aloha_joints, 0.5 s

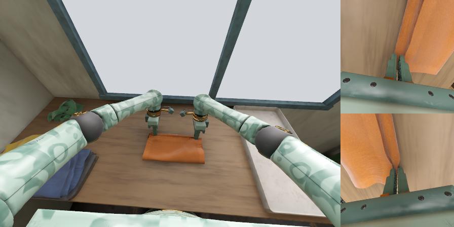R joints 60 12 -71 54 102 -110 -16, 483 -119 800, -28 1 -96, 96 0 -28, 5. L joints 65 9 -78 48 106 -106 -18, 495 104 806, -27 0 -96, -96 1 27, 6. Torso joints 370. Base. Head 3 50. Camera 132 4 1402, 64 3 -77, 5 -100 0
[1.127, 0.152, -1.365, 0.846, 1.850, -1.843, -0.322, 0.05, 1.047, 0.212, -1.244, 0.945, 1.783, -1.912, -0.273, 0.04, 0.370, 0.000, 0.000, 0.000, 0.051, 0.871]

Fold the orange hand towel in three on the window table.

[1.146, 0.191, -1.365, 0.941, 1.882, -1.885, -0.248, 0.32, 1.045, 0.211, -1.245, 0.943, 1.777, -1.908, -0.275, 0.00, 0.370, 0.000, 0.000, 0.000, 0.052, 0.871]
